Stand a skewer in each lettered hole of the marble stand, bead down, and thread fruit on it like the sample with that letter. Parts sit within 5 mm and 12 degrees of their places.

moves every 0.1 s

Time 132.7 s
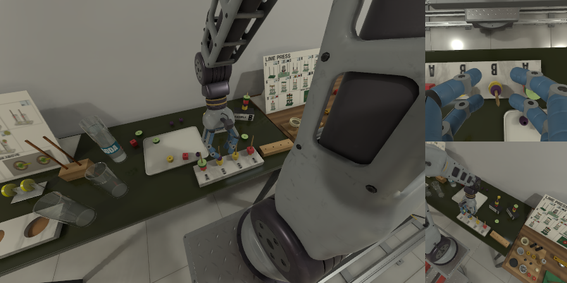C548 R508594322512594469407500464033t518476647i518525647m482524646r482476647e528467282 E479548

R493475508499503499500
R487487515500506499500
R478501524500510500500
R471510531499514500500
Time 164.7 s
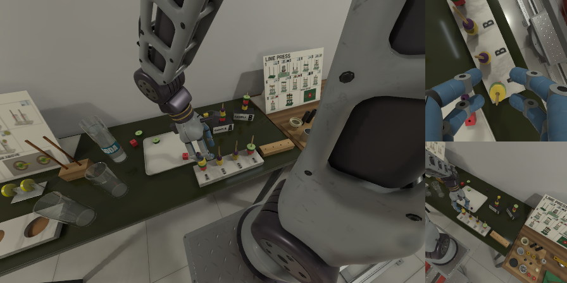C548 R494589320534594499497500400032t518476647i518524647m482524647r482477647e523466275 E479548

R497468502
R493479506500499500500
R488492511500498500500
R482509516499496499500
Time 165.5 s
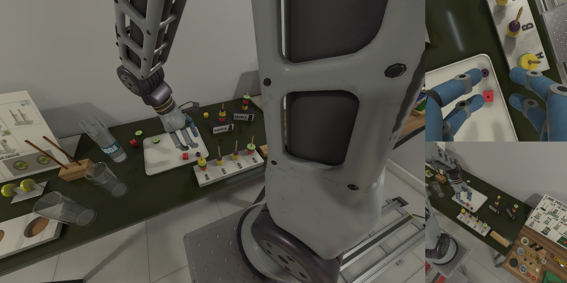C548 R479596334534594502507499400032t518476647i518524647m482524647r482477647e510471285 E479548

R479536517501495500500
R487534511501497501500
R495529505500498501500
R500520502
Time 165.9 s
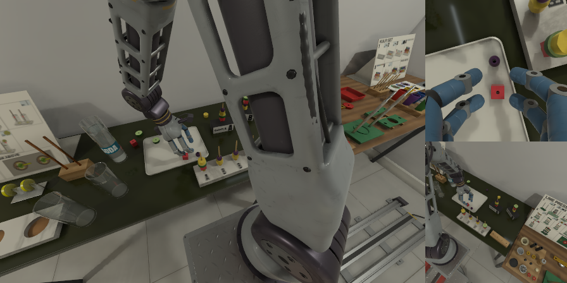C548 R474609339534594503512499401032t518476647i518524647m482524647r482477647e499478295 E479548

R501512500
hold
R500501500
hold
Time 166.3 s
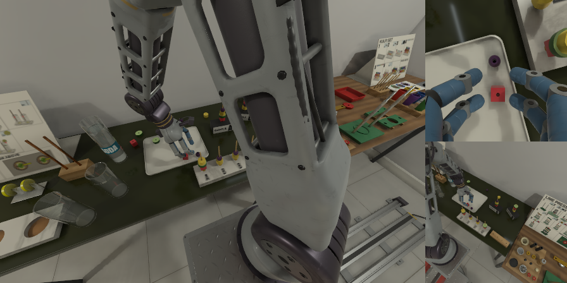C548 R474611339534594504512499401032t518476647i518524647m482524647r482477647e497479297 E479548

hold
R500505500501501500500
R501512499
R501517498500502500500
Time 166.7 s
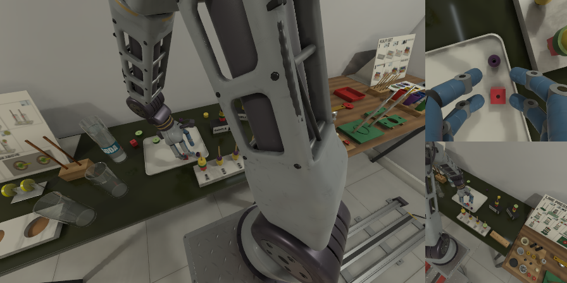C548 R474614338534594504511500401032t518476647i518524647m482524647r482477647e496480298 E479548

R500519498
R500515499
R500509499
R501504500
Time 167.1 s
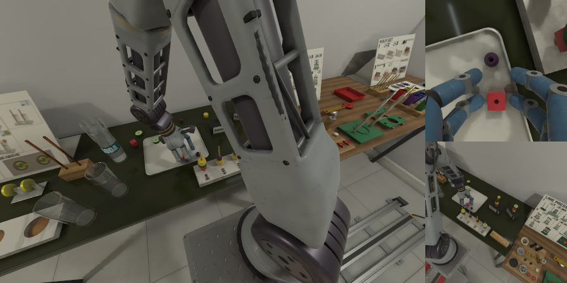C548 R474620338534594503510500400032t518476647i518524647m482524647r482477647e493483300 E479548

R500502500
hold
hold
hold
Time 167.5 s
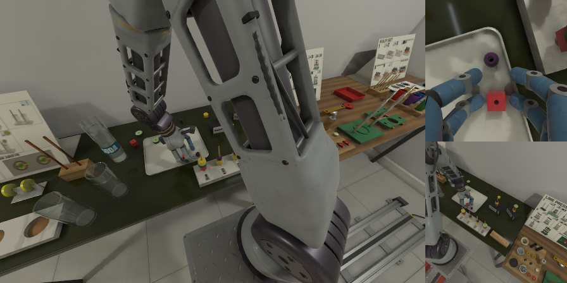C548 R474620338534594503510500400032t518476647i518524647m482524647r482477647e492483301 E479548

Rt500504500i500496500m500496500r500503500
Rt500506500i500495500m500495500r500505500
Rt500506500i500495500m500495500
Rt500504500i500495500m500495500r500505500
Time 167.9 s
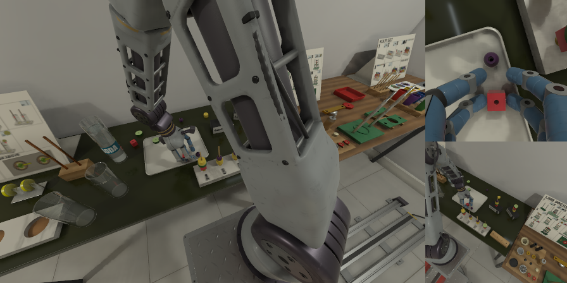C548 R474620338534594503510500400021t518483647i518519647m482519647r482481647e492483301 E479548

Rt500503499i500495499m500495499r500504499
Rt500505498i500493498m500493498r500507498
R500496500t500501500i500499500m500497500r500502500
R500489500t500499501r500503500
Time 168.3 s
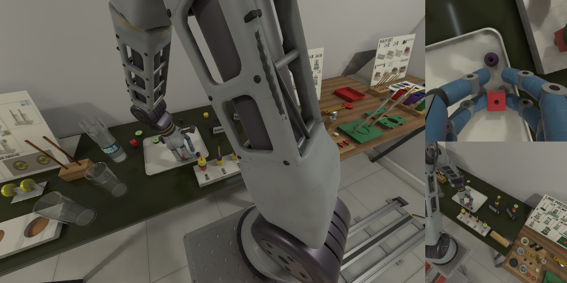C548 R474619338534594503510500400013t518486646i518515646m482518647r482482647e493483300 E479548

R500480500500502500500
R501472501500504500500m500496499
R502470500500508500500r500504499
R503474498500513500500
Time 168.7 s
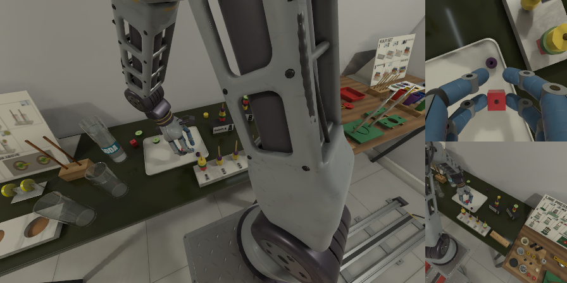C548 R475608338534594501501500400015t518485647i518516646m482518648r482482647e499478296 E479548

R505478498500517500500m500495498r500505499
R507480498500519500500
R510482496499519500500m500495498
R511483495499518500500m500494498r500506498
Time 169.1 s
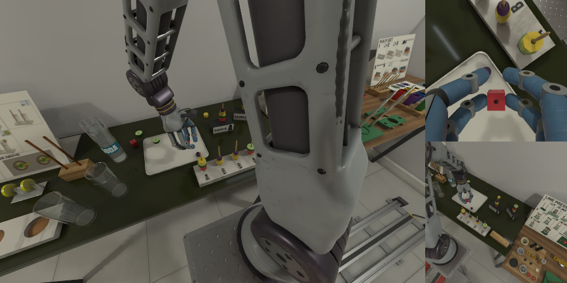C548 R478599336532594491473500404015t518485647i518516646m482518647r482482647e505475293 E479548

R513485494500518499500
R515486494500519499500r500507498
R518488494500519500500
R519490494500519500500m500493498r500507498
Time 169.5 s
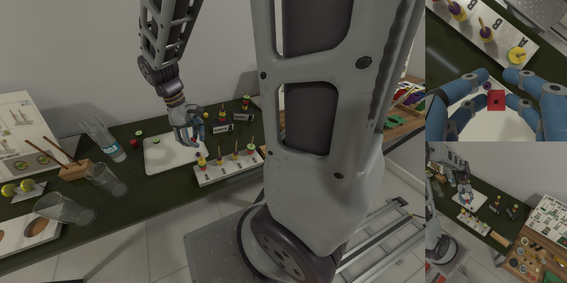C548 R484594333529594484451500413015t518485647i518516646m482517647r482482647e512472290 E479548

R519491494499519500500
R518492494499518500500r500508497
R518492494500518500500
R519492495500519499500m500492498
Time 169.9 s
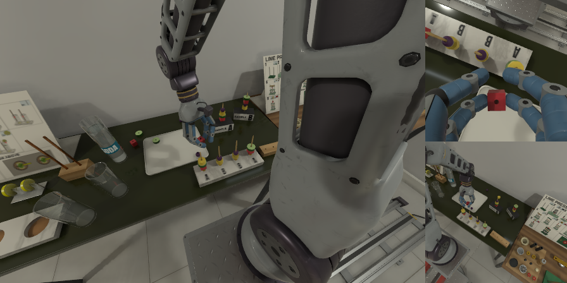C548 R493590330523594475426500433015t518485647i518516646m482518647r482483647e519469287 E479548

R519492494500519500500m500492497r500508497
R518493493500518500500
R518492494500518500500m500491497r500508497
R519493495500517500500r500509497
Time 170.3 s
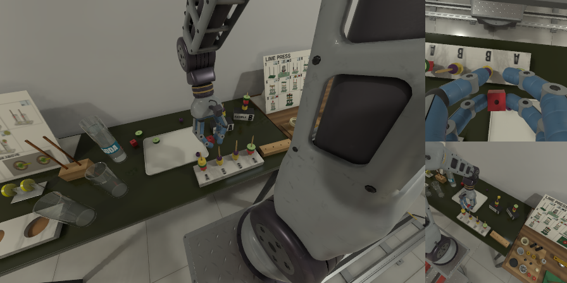C548 R501586327515594470410500456015t518485647i518516646m482518647r482483647e525467283 E479548

R517493496500513500500m500491497
R513495497499507499500
R507496498m500490497
R503498499
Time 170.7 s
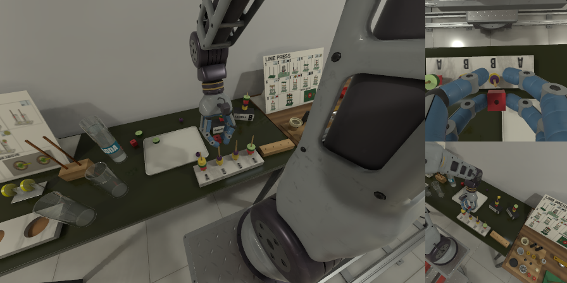C548 R505584326512594468407500464015t518485647i518516646m482517647r482483647e529466280 E479548

Rr500510497
Rm500489497
Rm500489496
hold
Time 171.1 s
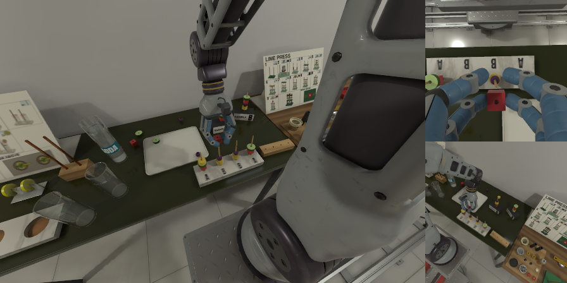C548 R506584326512594468407500464015t518485647i518516646m482517647r482483647e529466279 E479548

Rr500511496
Rm500489496
hold
R500501498500500499500r500512496
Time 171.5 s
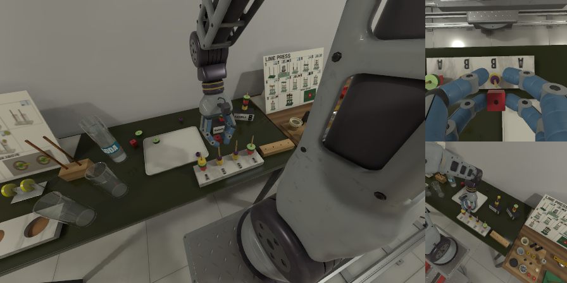C548 R506584326513594468407500464015t518485647i518516646m482517647r482483647e529466280 E479548

R501502493500500497500
R502503492499500495500
R501503493498500495500m500488496
R500505496498500496500r500513496
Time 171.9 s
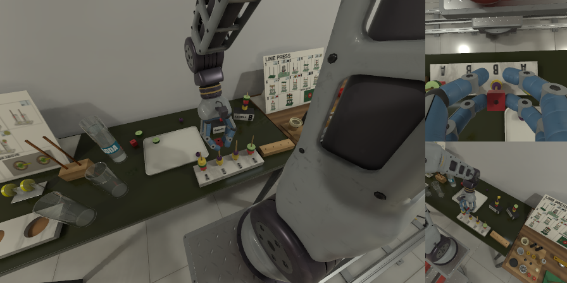C548 R506586323518593467407505464015t518485647i518516646m482517647r482483647e528466280 E479548

R501505498
R501509499
R501515500r500513495
R502523501
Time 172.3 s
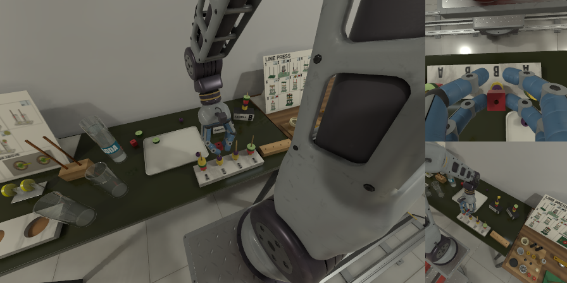C548 R507591323520592466407506464015t518485647i518516646m482517647r482483647e526467283 E479548

R503528500m500487495r500514495
R503526499
R502518499
R501509499r500514495
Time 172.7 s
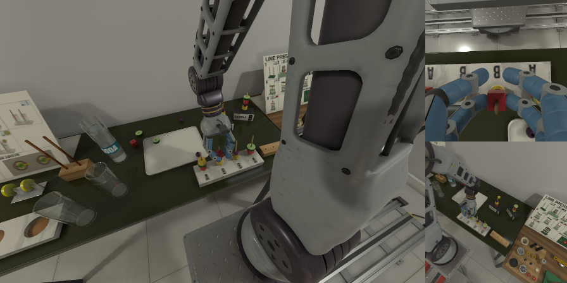C548 R508601322520592465407506464015t518485647i518516646m482517647r482483647e522470290 E479548

hold
R500501500m500486495
Rr500514494
hold
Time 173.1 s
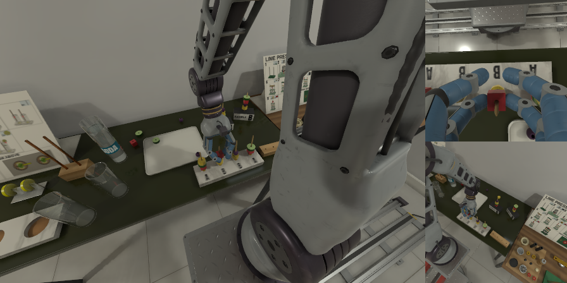C548 R508601322520592466407506464015t518485647i518516646m482517647r482483647e522470291 E479548

Rt500498500i500502500m500487495r500513495
Rt500494500i500505500m500491495r500509495
Rt500491500i500508500m500496496r500504496
Ri500507500m500498496r500502496
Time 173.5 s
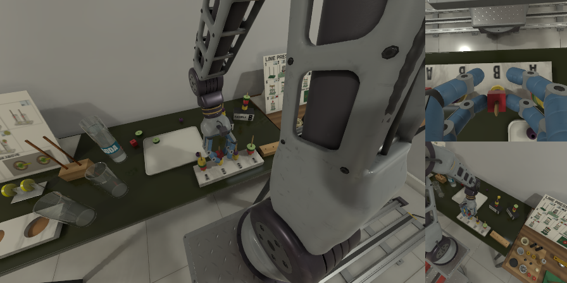C548 R508601322520592466407506464025t518479647i518520647m482518646r482483645e522470291 E479548

Ri500505500m500499497r500501498
Rm500500498r500500499
Rm500501500r500499500
Rm500502501r500498501
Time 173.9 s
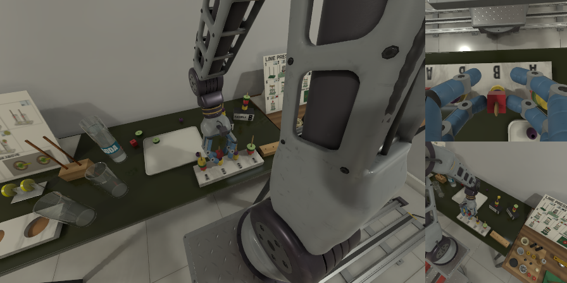C548 R508601322520592466407506464034t518475647i518525647m482519644r482481644e522470291 E479548

Rm500503502r500497501
Rm500504502r500495502
Rm500504502r500495502
R500499500500500501500m500503501
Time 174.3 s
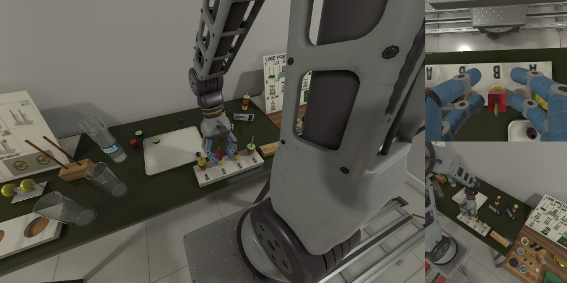C548 R508601322519592466407506464034t518475647i518525647m482523646r482476646e522470291 E479548

R500494500501500505500
R501486500503500508500
R502472499
R501462499
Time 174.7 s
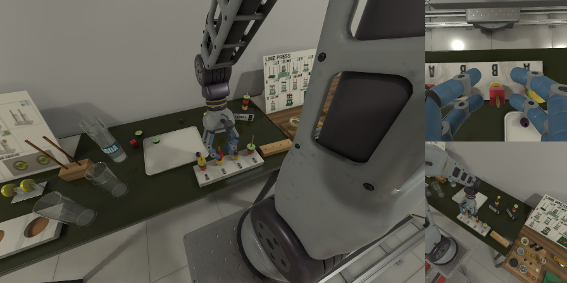C548 R508592322512594468407500464034t518475647i518525647m482524646r482475647e527467283 E479548

R499461500500501500500
R495466501
R486478504499503500500
R476491507499505500500
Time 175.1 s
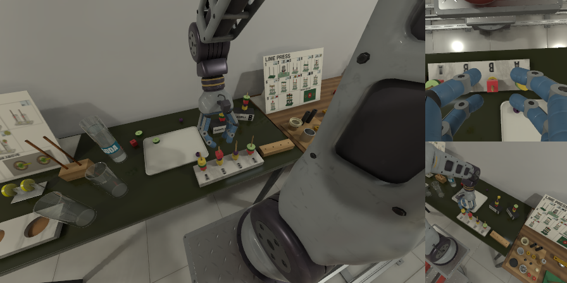C548 R504580323511594468405500467034t518475647i518525647m482524646r482475647e531465274 E479548

R464504511498509500500
R455510514498513500500
R450514515498515499500
R449514514498516500500
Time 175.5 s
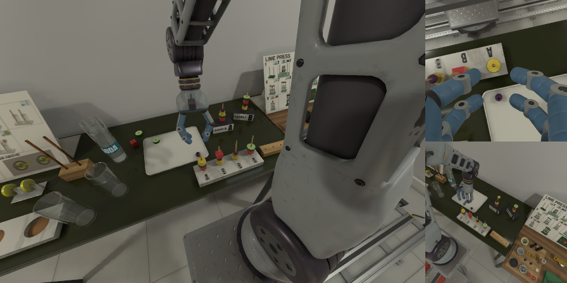C548 R484584329506593464401501486034t518475647i518525647m482524646r482475647e522468286 E479548

R450516514498516501500
R452516515498516501500
R451516516498516501500
R451515517498516501500
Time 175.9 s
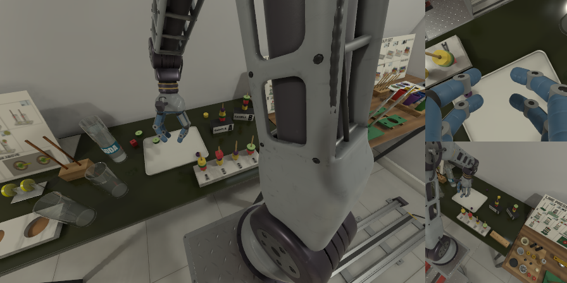C548 R463591336497592460400501509034t518475647i518525647m482524646r482475647e510475298 E479548

R452515517498516501500
R453515517498517501500
R453516517499517501500
R453517517499516502500
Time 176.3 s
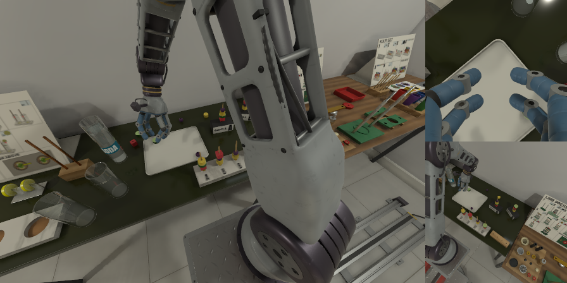C548 R442597343487591460405501532034t518475647i518525647m482524646r482475647e499483308 E479548

R452516517498516502500
R451514517498516502500
R450513516499516502500
R450513515499516502500
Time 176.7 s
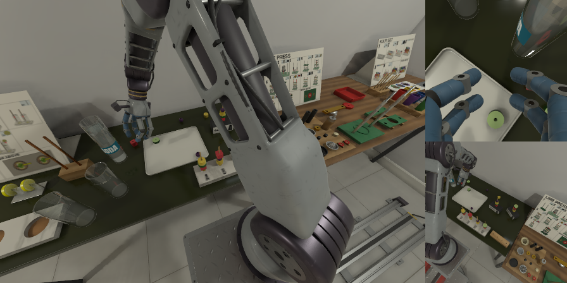C548 R420603350476589461415500553034t518475647i518525647m482524646r482475647e489493315 E479548

R455513515499514502500
R462513514500510501500
R474515511500507501500
R485517507
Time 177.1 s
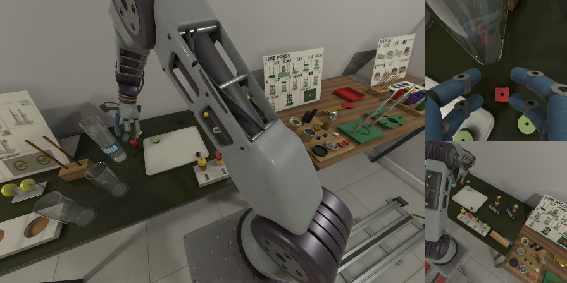C548 R406610355471588464423501564034t518475647i518525647m482524646r482475647e481503320 E479548

R494514504
R499509501
R501504501
hold
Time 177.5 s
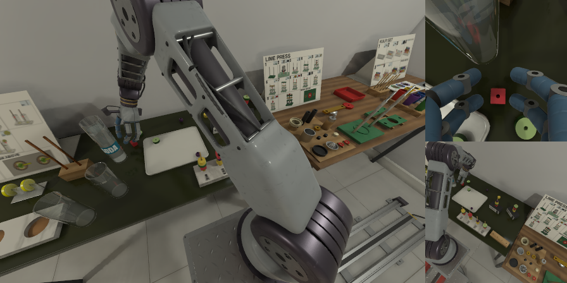C548 R405613356470588464423500564034t518475647i518525647m482524646r482475647e479506321 E479548

hold
R500501500
R499505500500502500500
R499510500500503500500
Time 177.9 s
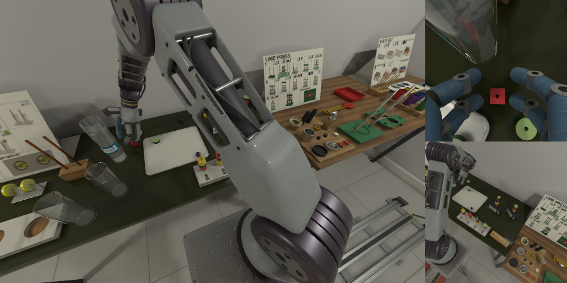C548 R405614356469588465424500565034t518475647i518525647m482524646r482475647e479506322 E479548

R500516500500503500500
R500520500500503500500
R499516500
R499509500
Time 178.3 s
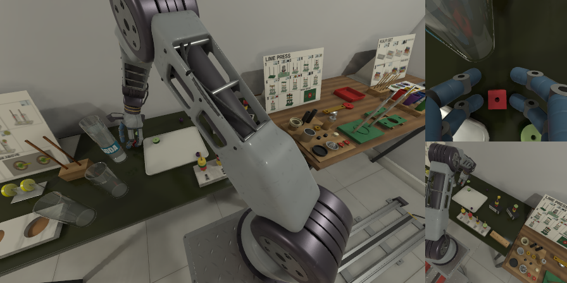C548 R405621356468588466427500568034t518475647i518525647m482524646r482475647e477509323 E479548

R499504500
hold
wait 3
Rt500504500i500497500m500497500r500503500
Rt500506500i500495500m500496500r500505500
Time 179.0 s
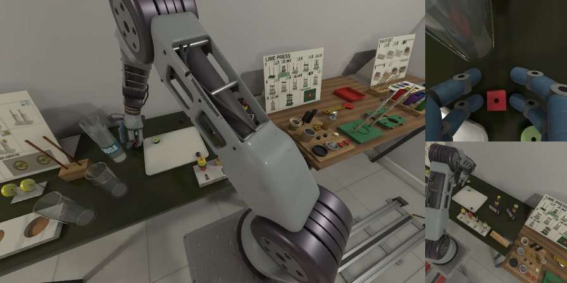C548 R405622356468588466427500568033t518476647i518525647m482524646r482476647e477509323 E479548

Ri500495500m500496500r500505500
Rt500505500i500495500m500496500r500505500
Ri500495500m500496500r500505500
Rm500496500
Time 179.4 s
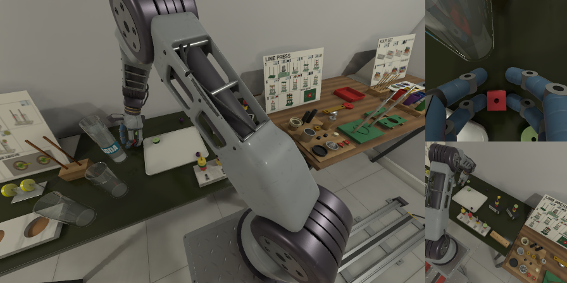C548 R405622356468588466427500568020t518483647i518518647m482519646r482482647e477509323 E479548

Rt500503499i500496499m500497499r500504499
Rt500504498i500495498m500495498r500506497
R500497500t500501500i500500501m500497500r500502500
R500491501t500498501i500501501r500502500
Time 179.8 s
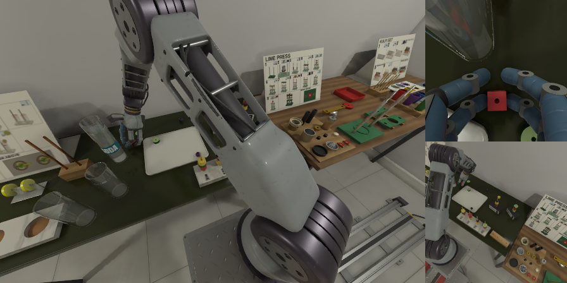C548 R405622356468588466427500568012t518486646i518514646m482519646r482483646e477509323 E479548

R503483500t500498501i500502501m500496500
R507476498m500495500
R517476496500498500500r500504499
R530483494500496500500m500495499
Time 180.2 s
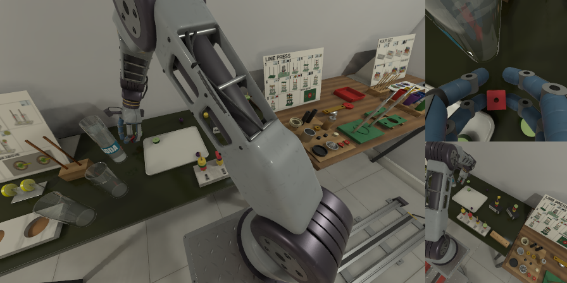C548 R408613355468588466426500567016t518484647i518516647m482518648r482482647e481503320 E479548

R541488493500492500500r500505499
R547487491500488500500m500495498
R550487490499486500500m500494498r500506499
R552487490499486499500r500506498
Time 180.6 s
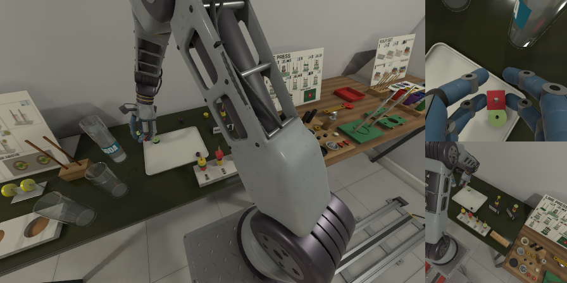C548 R428607351473588461417499555016t518484647i518516647m482517647r482482648e491494318 E479548

R551488490500485499500m500494498
R549488490500485499500r500507498
R548489490500485499500m500494497
R548489490500485499500r500507497
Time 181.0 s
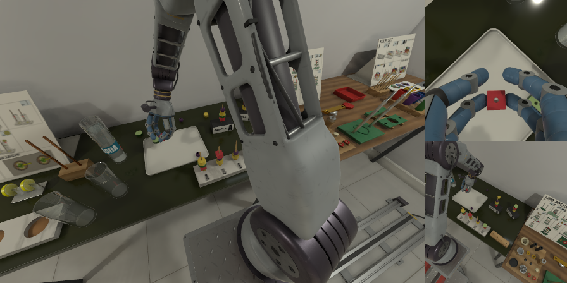C548 R449602346482588457407499536016t518484647i518516647m482517647r482482647e501486314 E479548

R548488491500485499500m500493497r500508497
R550488492499485499500
R551488493499485499500
R551487493500485499500r500508497
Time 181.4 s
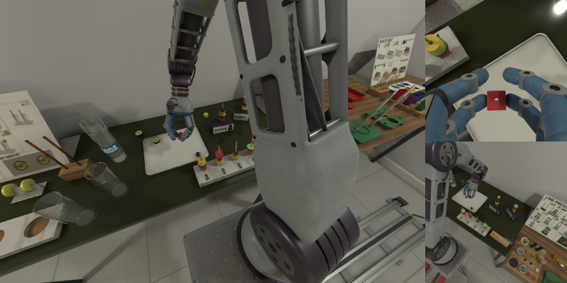C548 R468598343491588454402499518016t518484647i518516647m482517647r482483647e511480309 E479548

R551487493500484499500m500492498
R550487492500484499500r500509497
R549487491500485499500m500491497
R549487491500485499500
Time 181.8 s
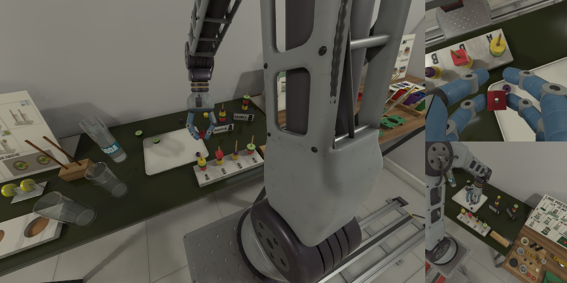C548 R493591339503589454400499493016t518484647i518516647m482518647r482483647e520474302 E479548

R549489491500486499500r500509497
R548491492500487499500m500490497
R542492493500490499500
R534492494500494499500r500510497
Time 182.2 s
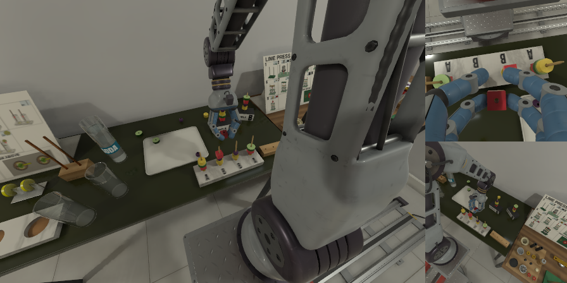C548 R513587335511589455403500475016t518484647i518516647m482517647r482483647e527470295 E479548

R524493496500497499500
R516496498m500489497
R509498499
Rm500489496
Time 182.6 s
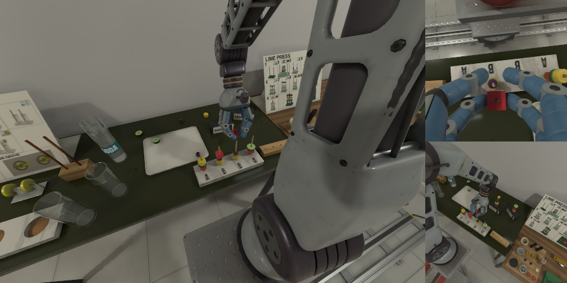C548 R521585334512589455404500473016t518484647i518516647m482517647r482483647e530469291 E479548

Rr500511496
Rm500489496
Rr500512496
Rm500489496
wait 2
R501502496498500498500m500488496r500513496
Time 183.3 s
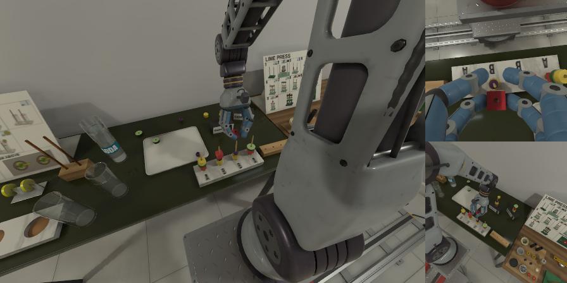C548 R521585333513588455404501473016t518484647i518516647m482517647r482483647e530469291 E479548

R502503491497500496500
R502504492496500494500m500488495
R501504495496500494500r500513495
R500505498
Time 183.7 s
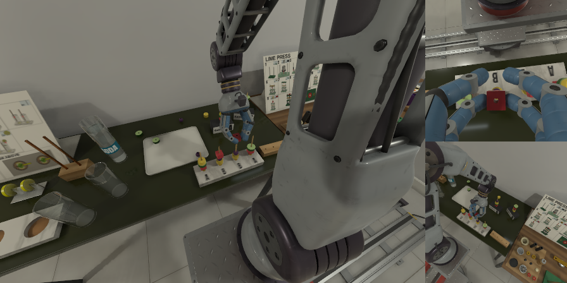C548 R522587330520584450404507473016t518484647i518516647m482517647r482483647e528470294 E479548

R501507498r500514495
R502514499
R503520500m500487495r500514495
R503526500
